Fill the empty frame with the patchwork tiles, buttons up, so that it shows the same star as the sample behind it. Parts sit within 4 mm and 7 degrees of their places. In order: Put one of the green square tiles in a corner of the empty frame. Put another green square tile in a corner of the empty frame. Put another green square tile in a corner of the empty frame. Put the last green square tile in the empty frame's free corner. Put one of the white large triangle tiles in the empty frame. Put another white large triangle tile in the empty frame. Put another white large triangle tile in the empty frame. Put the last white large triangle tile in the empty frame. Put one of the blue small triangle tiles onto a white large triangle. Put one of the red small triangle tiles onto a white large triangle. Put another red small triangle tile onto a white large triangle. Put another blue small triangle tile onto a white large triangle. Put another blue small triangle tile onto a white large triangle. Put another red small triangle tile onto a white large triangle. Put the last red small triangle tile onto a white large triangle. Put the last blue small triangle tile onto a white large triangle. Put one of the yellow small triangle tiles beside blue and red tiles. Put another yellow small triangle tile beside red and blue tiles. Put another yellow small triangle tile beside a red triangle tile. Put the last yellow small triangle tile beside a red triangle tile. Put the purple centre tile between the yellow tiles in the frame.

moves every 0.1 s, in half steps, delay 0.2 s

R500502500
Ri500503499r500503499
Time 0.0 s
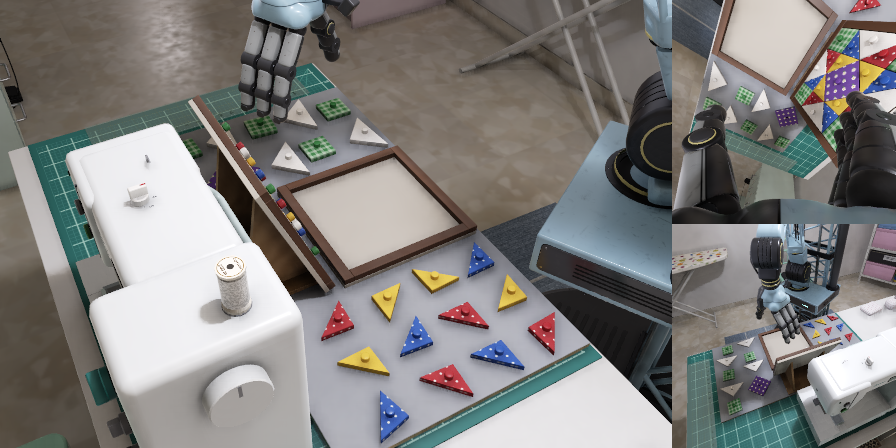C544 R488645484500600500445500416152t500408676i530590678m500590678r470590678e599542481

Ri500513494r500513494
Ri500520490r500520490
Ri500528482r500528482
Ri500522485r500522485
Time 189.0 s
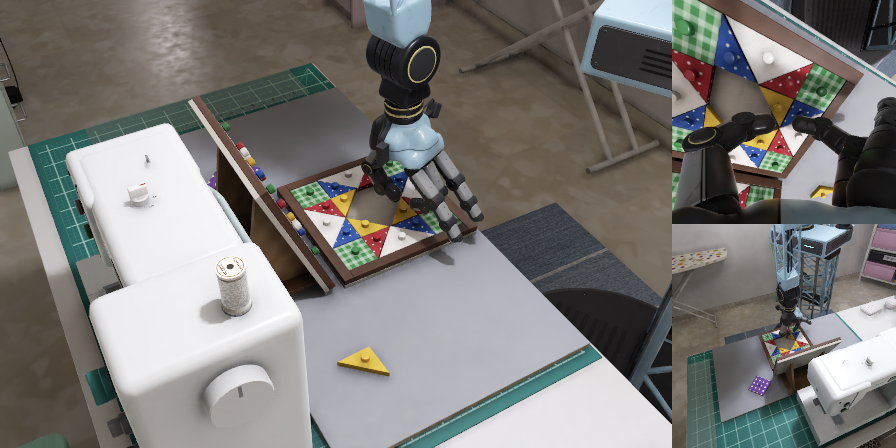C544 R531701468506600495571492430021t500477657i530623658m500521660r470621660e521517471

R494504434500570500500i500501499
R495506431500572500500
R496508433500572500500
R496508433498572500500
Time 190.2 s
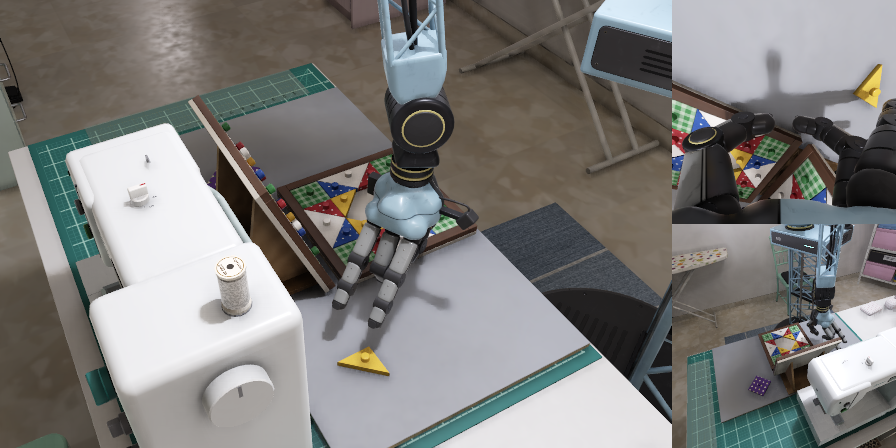C544 R526700428495600495434493425021t500476658i530624657m500521660r470624657e526517441

R487508433500570500500
R481506432500572500500
R477508431500570502500
R473510440500568500500
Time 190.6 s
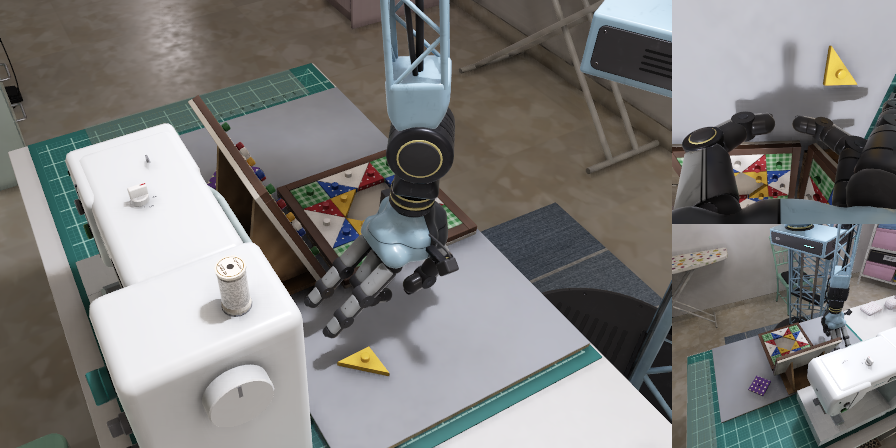C544 R524700415493600497406492466021t500476658i530624657m500521660r470624657e530517427

R474512446500564500500
R473510451500558500500
R472510457500552502500
R472512465500544502500
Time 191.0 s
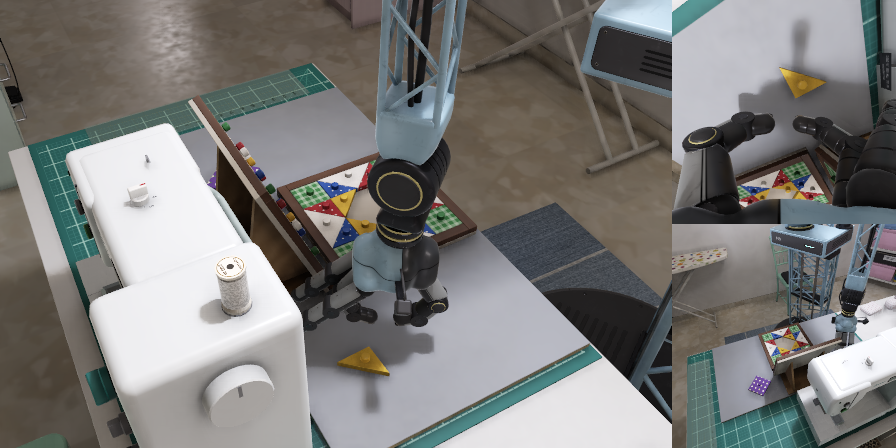C544 R518700404493600501401493511021t500476658i530624657m500521660r470624657e539518409

R474518475500540502500
R478526484500530500500
R484534491500520500500
R491534496500510502500
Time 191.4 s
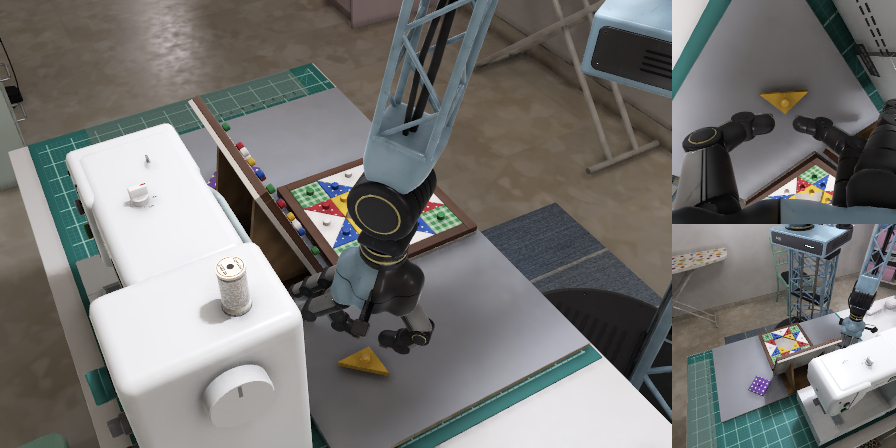C544 R513701398493600503408493539021t500476658i530624657m500521660r470624657e549522393

R495530497500506502500
R500522498
hold
hold
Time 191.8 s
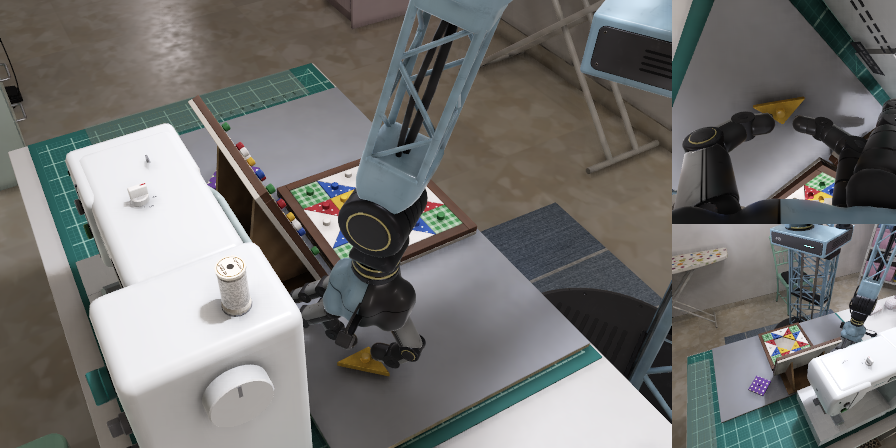C544 R512705397493600503411492544021t500476658i530624657m500521660r470624657e549527390

hold
R502520498t500503500m500497500
R501528496t500505500m500495500
R501528496m500495500
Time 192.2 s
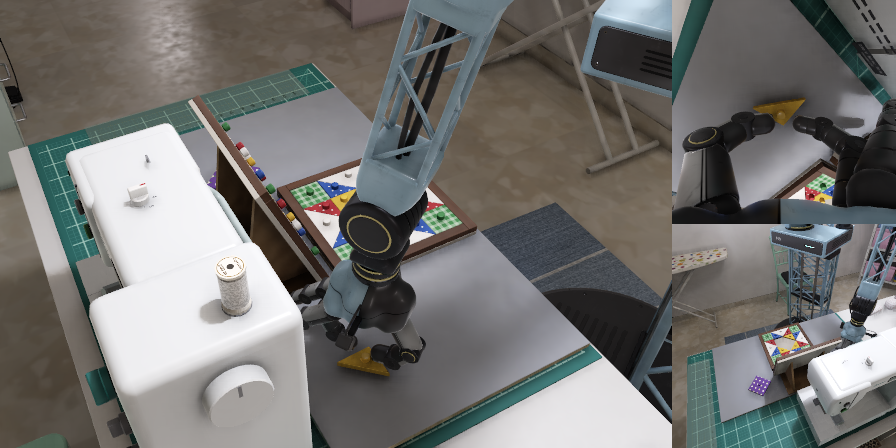C544 R512706397493600503411492544021t500477658i530624657m500521660r470624657e548527391

R500518498t500504500m500495500
R502512500t500503500m500495500
Rt500503500m500495500
Rt500504500m500495500
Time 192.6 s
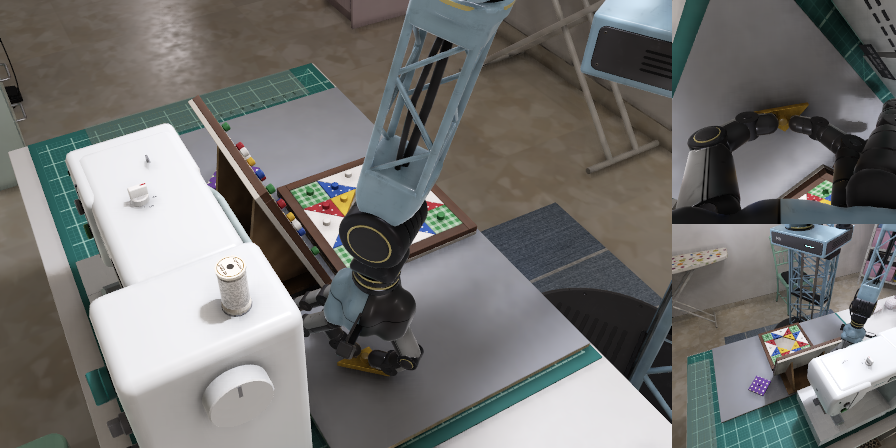C544 R512709397493600503411492544010t500482658i530624657m500515660r470624657e547529391

Rt500504500m500495500
Rt500500499i500499501m500498498
Rt500501498i500496504m500496497r500496503
Ri500494505r500494505
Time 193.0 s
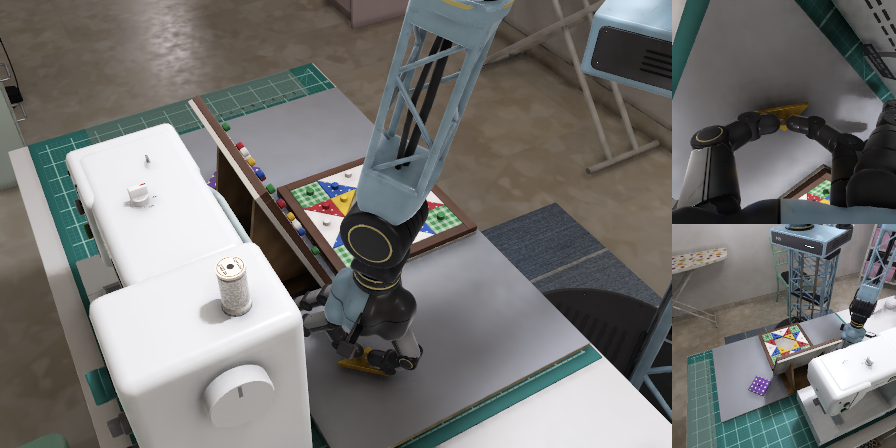C544 R512709396493600503411492544006t500483659i530624657m500512661r470624657e547529391

R500510500t500503499i500493506r500493505
R500506500m500496499r500492506
R500500500i500499501r500492506
R500492502r500493505
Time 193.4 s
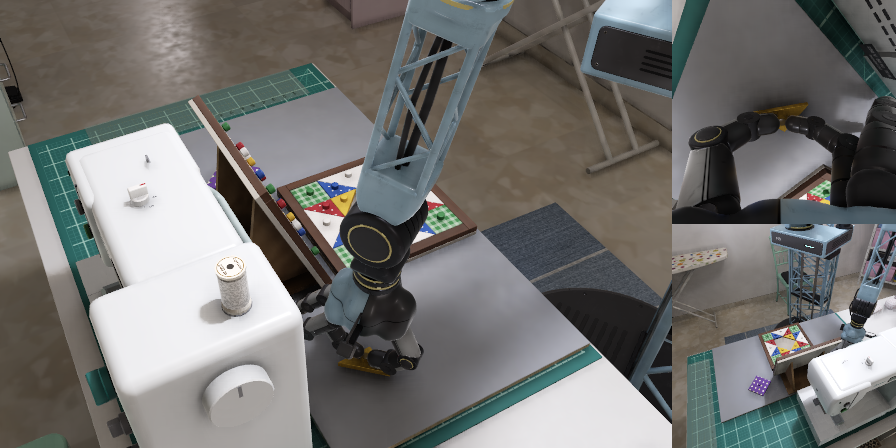C544 R512709396493600503411492544006t500483658i530616665m500512660r470617663e547529391

R509482504r500494504
R525470511
R543468519
R555478529500502500500
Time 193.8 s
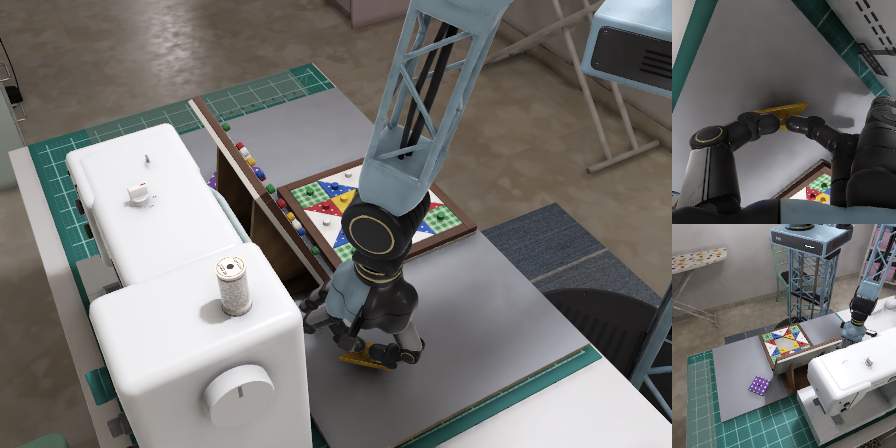C544 R514703397493600503411492544006t500483658i530616665m500512661r470609669e549524392

R561490538
R561498544502502498500
R559502546e452486582
R559506546e457494575
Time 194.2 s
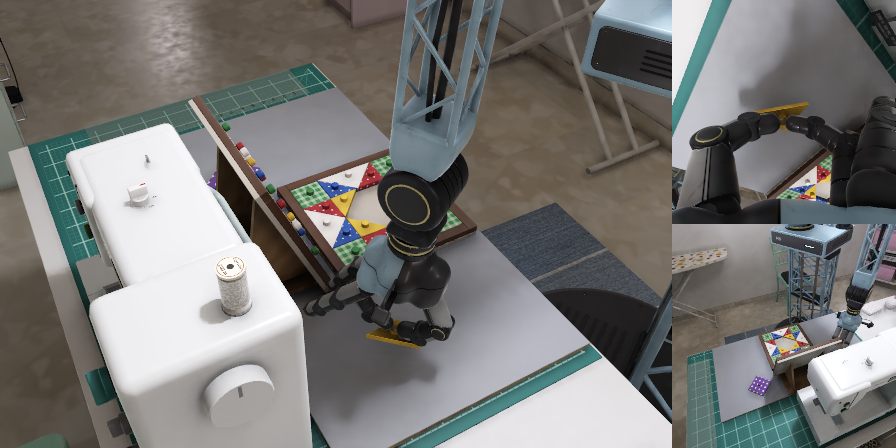C544 R525698404492600504411491545005t500483658i530616665m500512661r470609669e541515407

R553506564e456498579
R549508592500502500500e457502583
R533510612e451506603
R510514621498504498500e450510617
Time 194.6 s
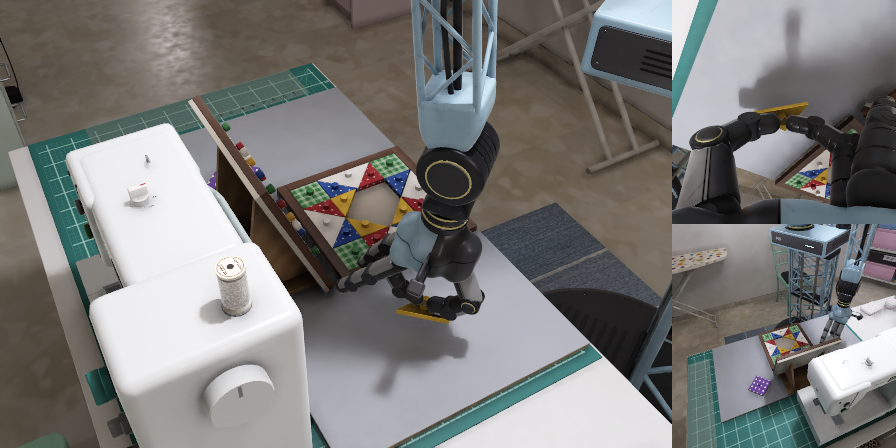C544 R536697417492600504411491545005t500483658i530616665m500512661r470608669e533515423

R488514623e456506626
R476512626e466504626
R466510624502502500500e477498622
R455508620e487494611
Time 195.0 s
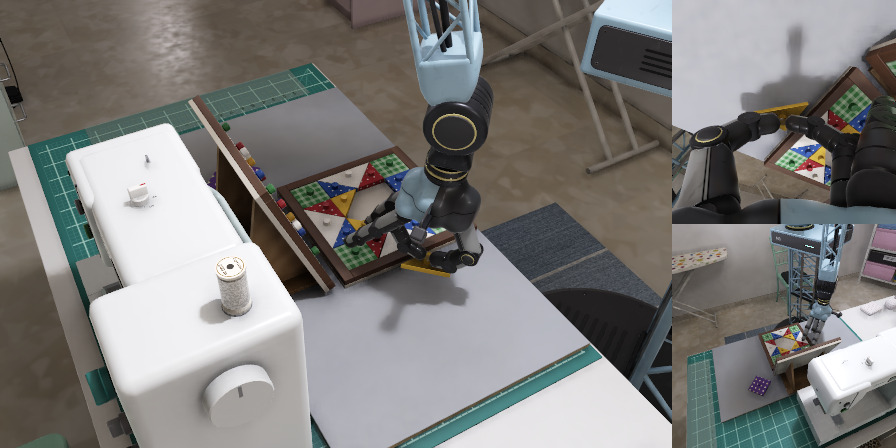C544 R536698441493600503412492547005t500483658i530616665m500512661r470608669e524516448

R448508618500504500500e493492602
R449508615e499492597
R456508610e502494592
R467508603500502500500
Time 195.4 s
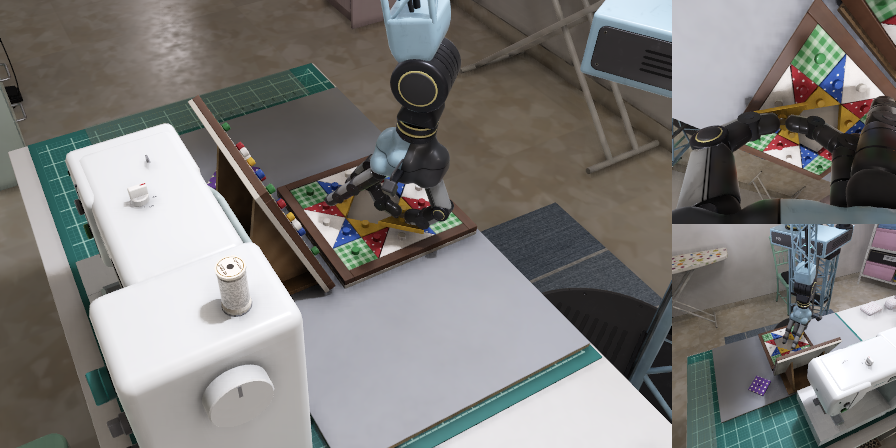C544 R527698464493600504413492548005t500483658i530616665m500512661r470608669e523515469

R477508591
R488514578
R496522556502502502500
R500528537r500501500
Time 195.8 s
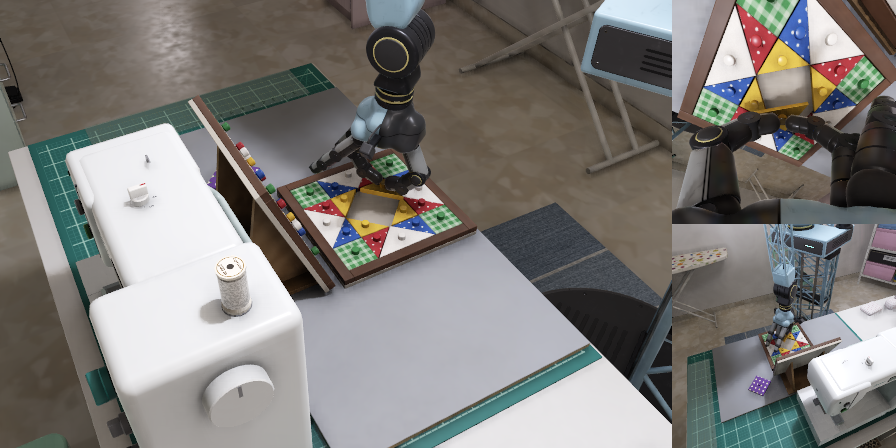C544 R522698483493600503413492549005t500483658i530616665m500512661r470608669e524514485

R501530522r500501499
R501528514500500500500
hold
R500514502
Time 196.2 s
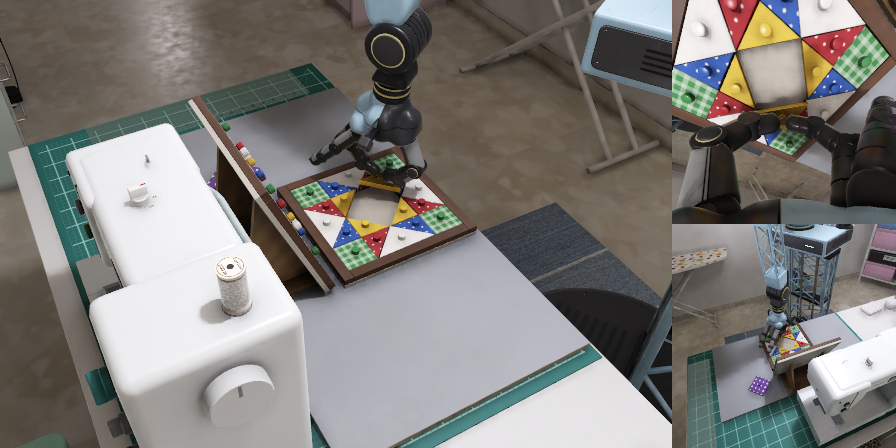C544 R522702489493600504413492549005t500483658i530616665m500512661r470609669e523518491

hold
hold
hold
R500512498500498500500
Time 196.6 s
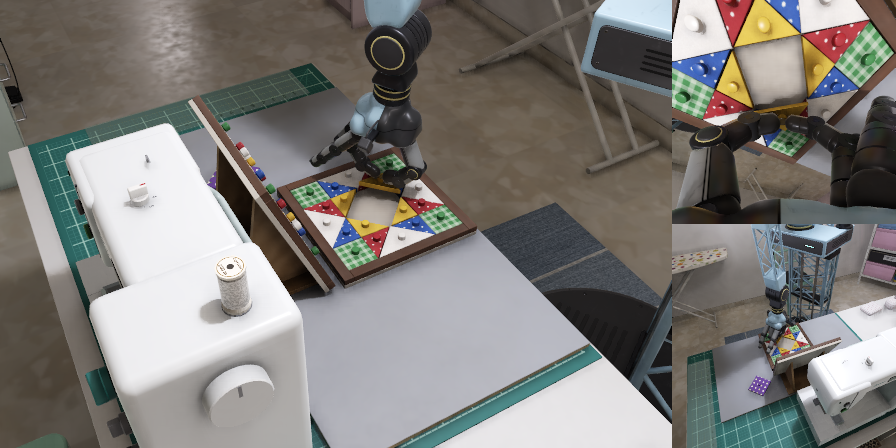C544 R522702489493600504413492549005t500483658i530616665m500512661r470609668e523519491

R498516498500496500500
R498522498
R500526500
R501526504
R501522506
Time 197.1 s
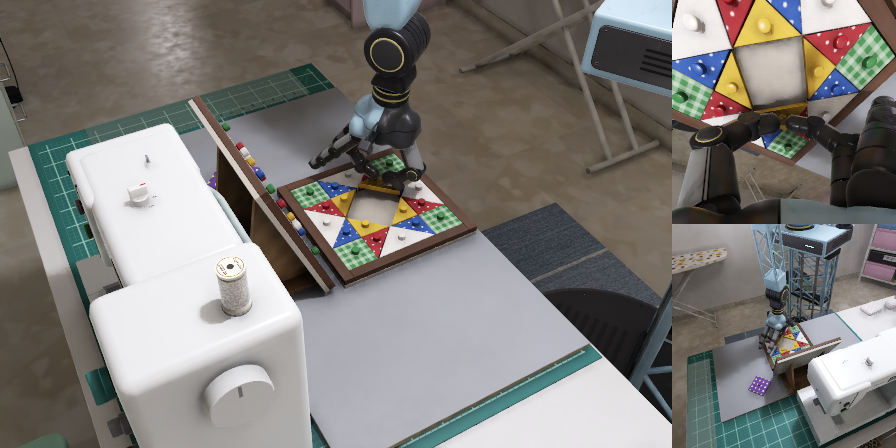C544 R521704489493600504413492548005t500483658i530616665m500512661r470609668e522521491

R501520506
R503518503
hold
hold
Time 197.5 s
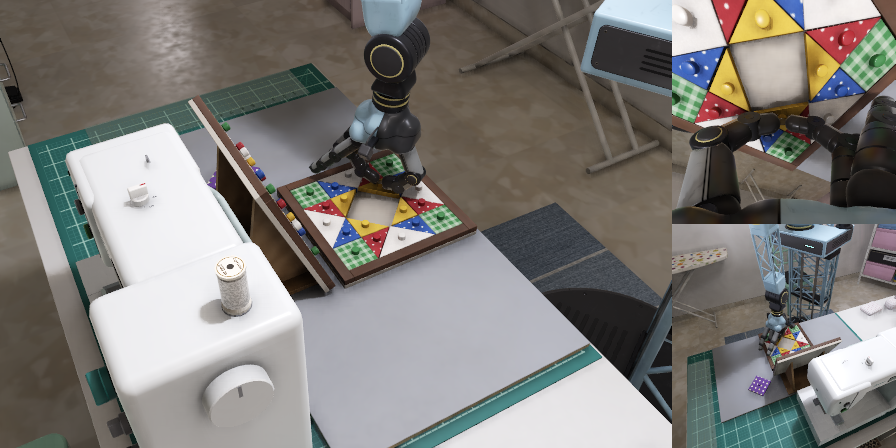C544 R522706490493600504413492548005t500483658i530616665m500512661r470609668e521523493

Rt500501499m500498499
R500510502t500499500m500499500
R500508502m500501500
R500504500t500499500
R502496500t500499500m500503500r500501499
R498490500t500496500i500504496m500506500r500508495
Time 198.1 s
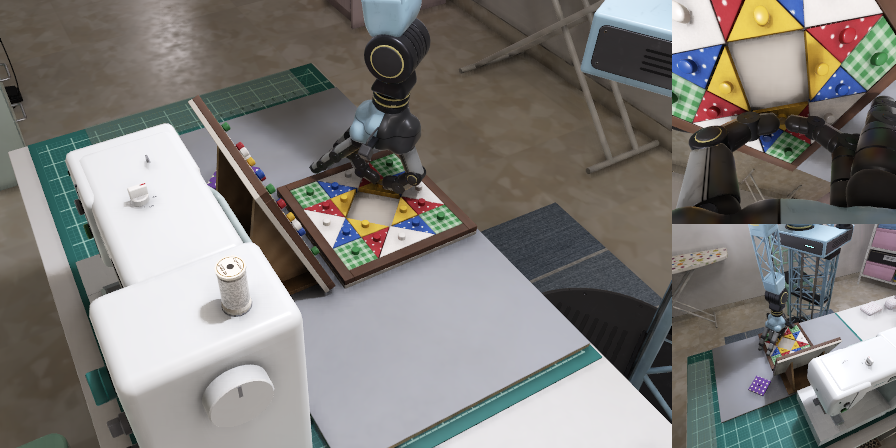C544 R522706490493600504413492548007t500482658i530616665m500512661r470609668e521523493

R484488503500508500500t500493500i500506495m500508500r500510493
R467490507500520500500t500495500i500505496r500510493
R446492516500536500500i500509493r500508494
R428494528500550500500i500505495r500506495
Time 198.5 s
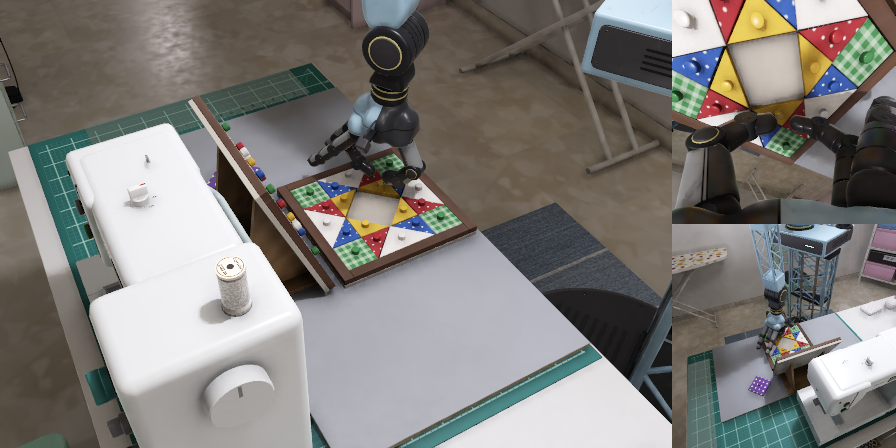C544 R519702491493600504416492553019t500477658i530619662m500519661r470618662e523519491

R416498545500560500500i500504496
R413504554500564500500i500503497r500501499
R415508560500566500500i500503497r500504497
R416510557500566500500
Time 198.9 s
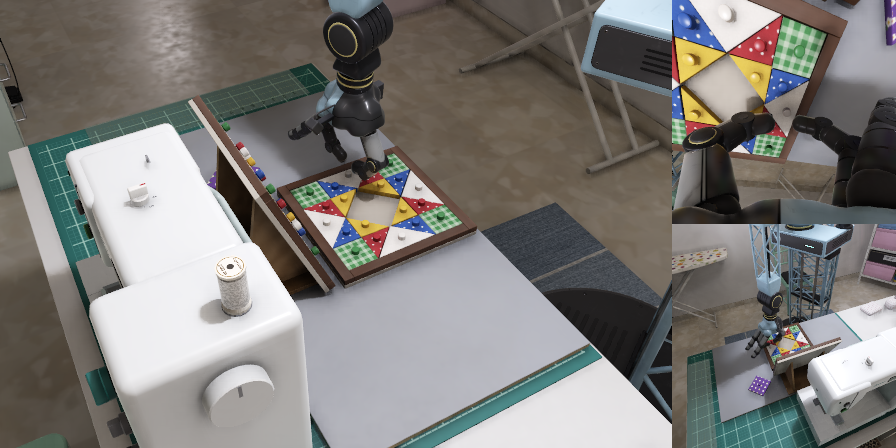C544 R504700499496600506442492581021t500476658i530620661m500521661r470621660e522518486

R418510555500566500500r500502498
R417510551502566500500i500503497
R411510544502566502500i500503497
R407512533502566502500i500503497
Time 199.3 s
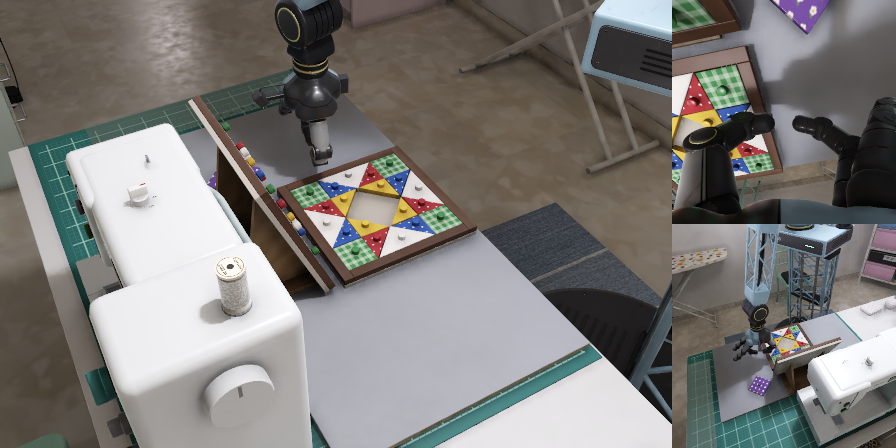C544 R487700510499600507485493599021t500476658i530619662m500521661r470625657e518525474

R403512515502566502500i500503497
R403510497502566500500i500503497
R410510473502562502500
R423514457502558502500
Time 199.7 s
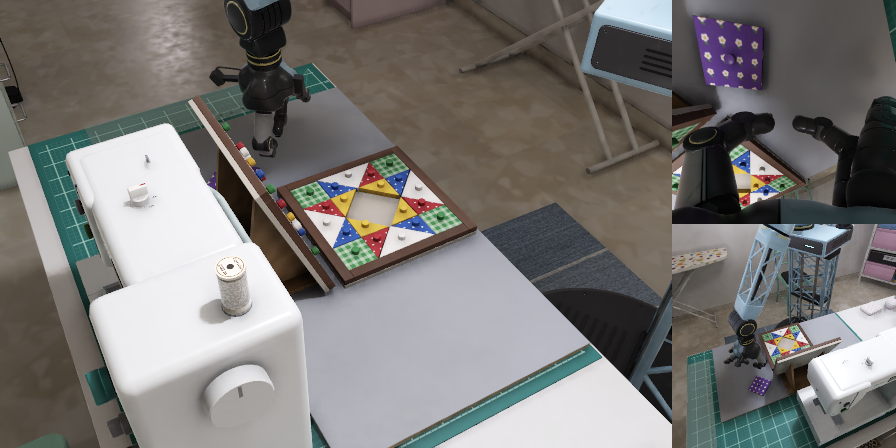C544 R466700513504600507537492593021t500476658i530616664m500521661r470625657e514539459

R442516451500550502500
R460520456500540502500i500506495
R474528467500526502500
R485536479500516500500
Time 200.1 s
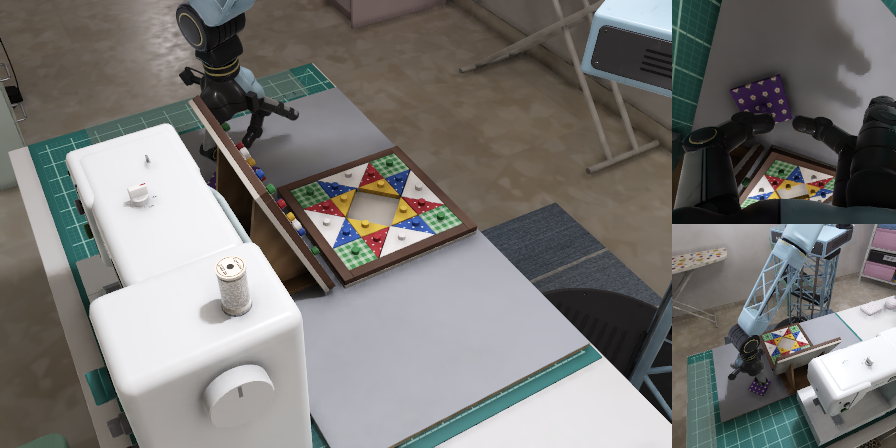C544 R455701505505600506563492578021t500476658i530616665m500521661r470625657e513550448

R491536488500510500500i500505496
R495528495i500505496
R497518497i500505496
R502514500i500504496
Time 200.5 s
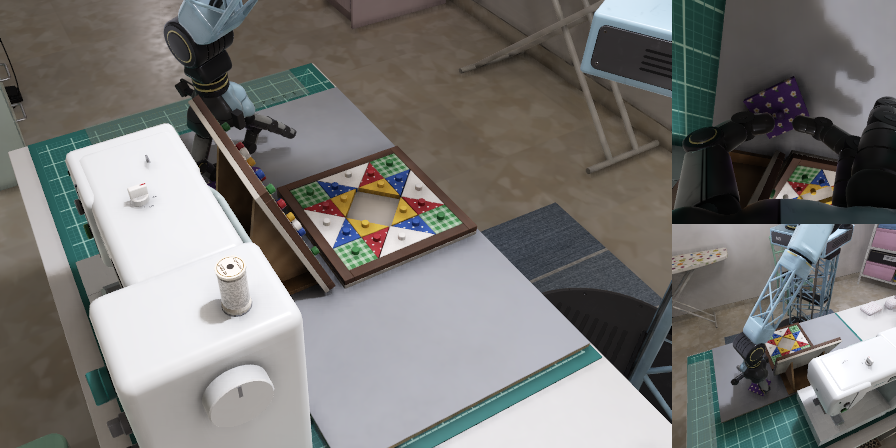C544 R453706502506600506569491572021t500476658i530620661m500521661r470625657e512556446

Ri500503497
hold
hold
R502520500t500504500m500496500
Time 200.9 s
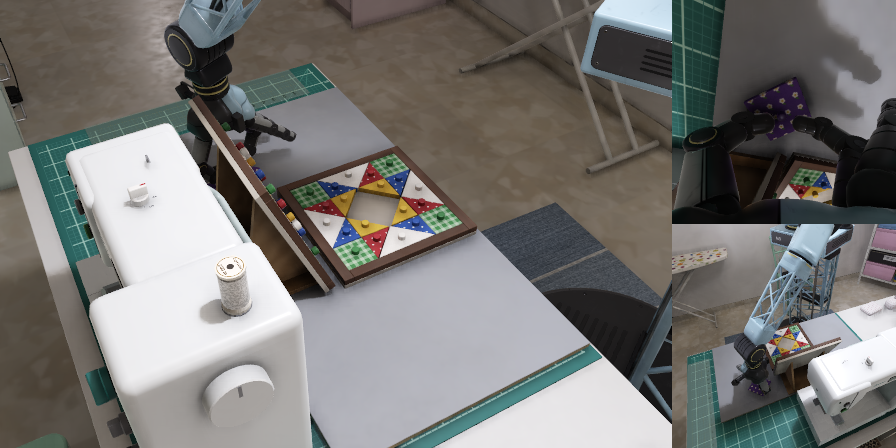C544 R453706502506600506569492572021t500476658i530624657m500521661r470625657e512556446

R504528499t500505500m500494500e499516496
R504528499t500505500
Rt500504499m500494499
Rt500504499m500494499
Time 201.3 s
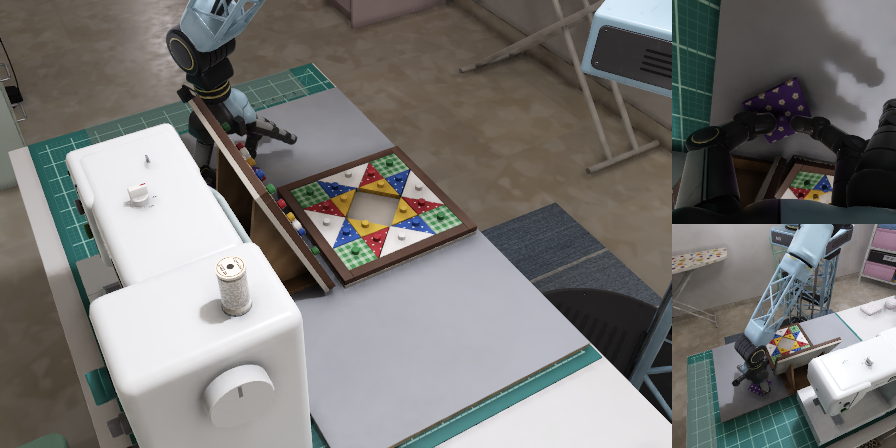C544 R454709501506600506569492572013t500480658i530624657m500516661r470625657e512558446

R500510502t500504500m500494500
Rt500501500m500495500
Rt500500499i500499501m500498498r500499501
Rt500501498i500493506m500497497r500494505
Rr500493506
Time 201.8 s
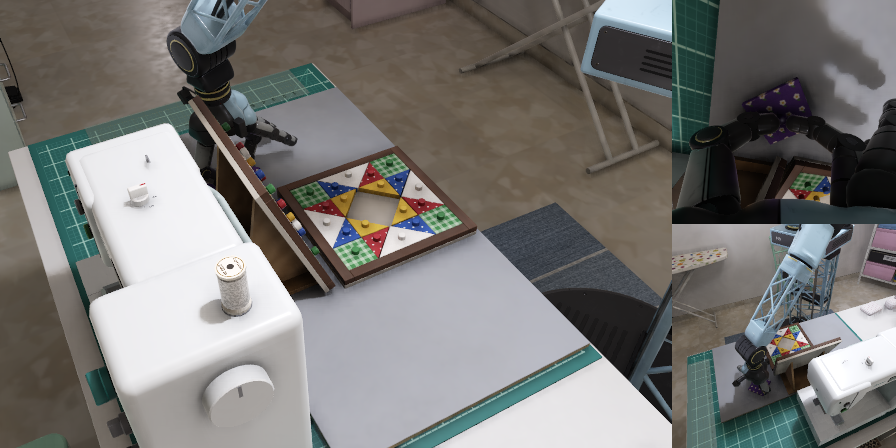C544 R454709502506600506569492572006t500482659i530624657m500512661r470625657e512558446

Rt500503499i500492506m500496499r500493506
Ri500492506r500492506
R502508500i500493505
R502508502i500493505
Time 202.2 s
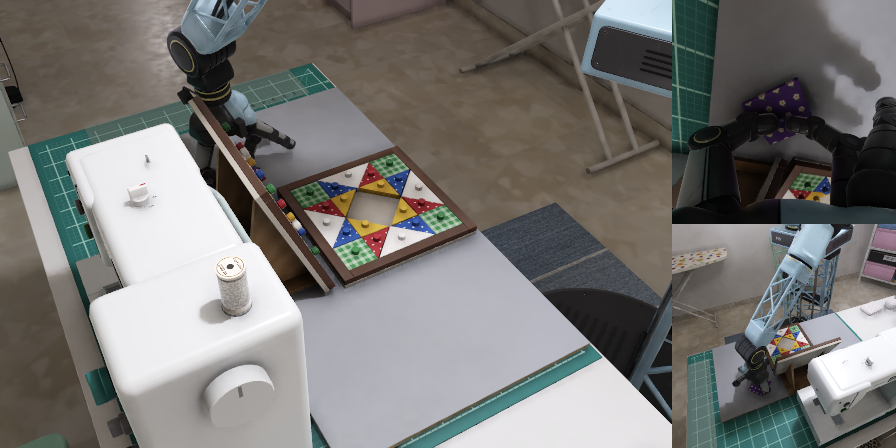C544 R454709502506600506569492572006t500482658i530615664m500512660r470617664e512558446

Rr500496503
R500506502t500502499r500495503
R500504500
R500500500
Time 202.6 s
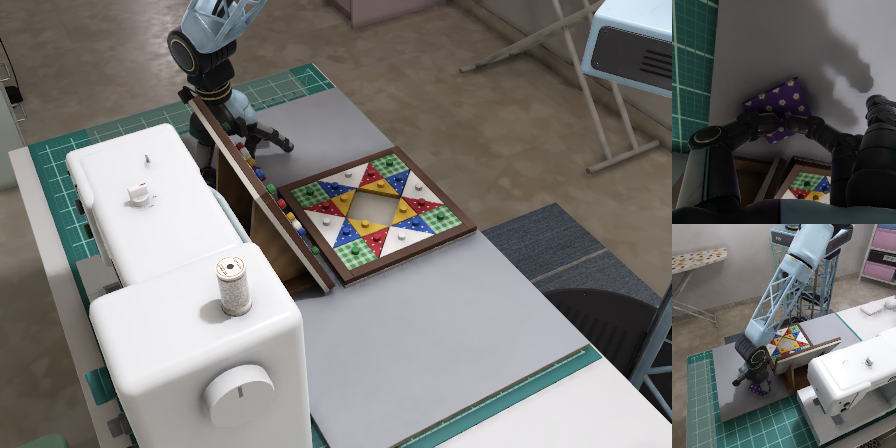C544 R454709502506600506569492572006t500482658i530609669m500511660r470612667e512558446

R500494498
R509484504
R525474513
R554470523
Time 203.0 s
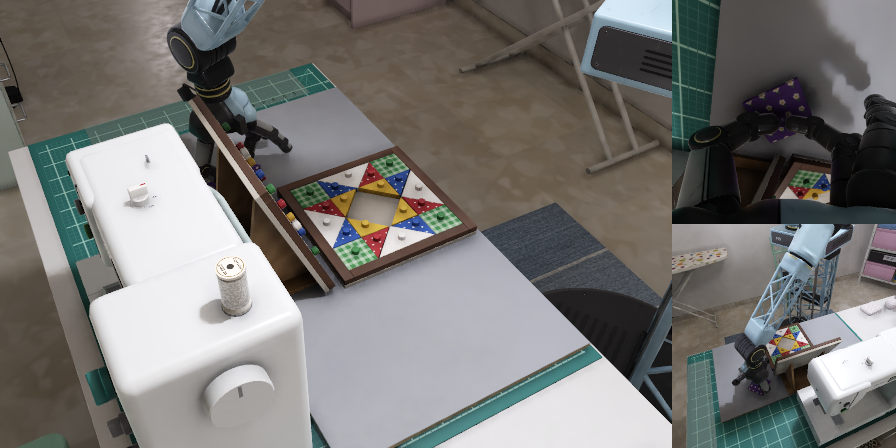C544 R454706502506600506569492572006t500482658i530609669m500511660r470608669e512555445

R580472528
R603484523
R617496509e515434511
R622506486e517438504
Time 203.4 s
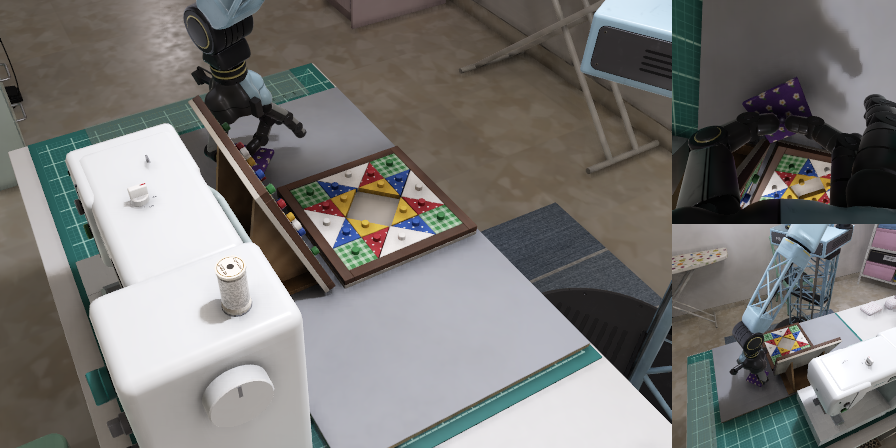C544 R466699506505600506569492572006t500482658i530609669m500511660r470608669e515541448

R622510459e520442496
R615510436e522444489
R604510422e521450485
R594510416e521456485
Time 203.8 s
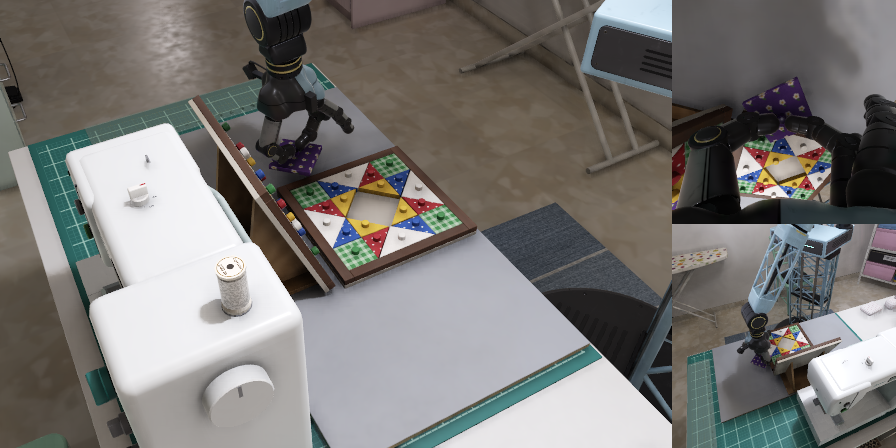C544 R492698500505600506569492572006t500482658i530609669m500511660r470608669e518529449

R590510415e519460492
R582510425e514466507
R569512442e507472525
R552518464e501486541
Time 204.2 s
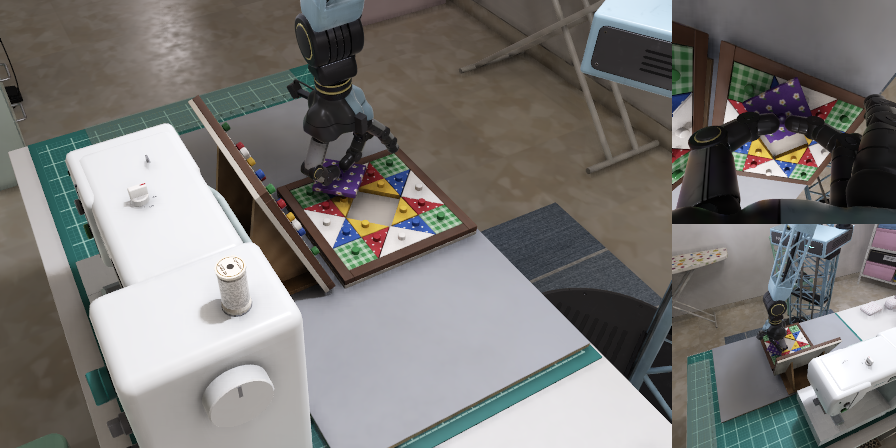C544 R508698485505600506569492572006t500482658i530609669m500511660r470608669e522520449

R537526480e493498551
R520526489e491506551
R511526495e490510541
R504522499e494508528
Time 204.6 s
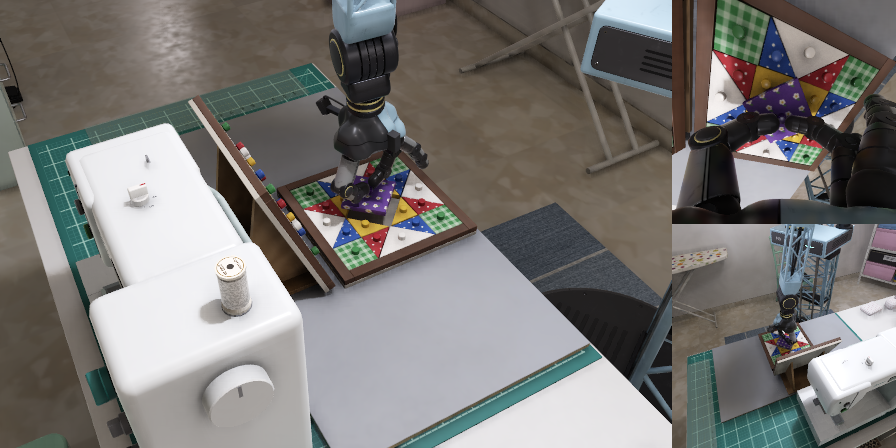C544 R518700478505600507569492572006t500482658i530609669m500511660r470608669e521518459

Re496504511
Re500500502
hold
hold
